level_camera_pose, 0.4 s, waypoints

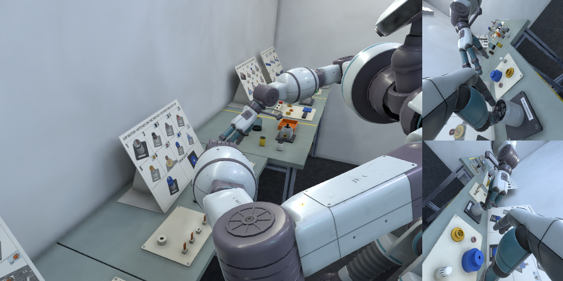R 90 565 1130, -42 90 9, -56 -17 -81, 119, tips 21 -14 152, 30 130 154, 6 130 154. L 9 599 928, -36 89 28, -30 18 -94, 4, tips 22 -40 152, 24 -76 155, 9 -54 88. Camera 684, 1 44 90, 100 -2 0
R523641532458590509444483419119t500500500i500500500m500500500 L502650482464589528470518406004t500500500i500500500m500500500

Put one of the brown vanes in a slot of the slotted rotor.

R522641532 L502645481464589528472518406010t500505501i500501501m500500503
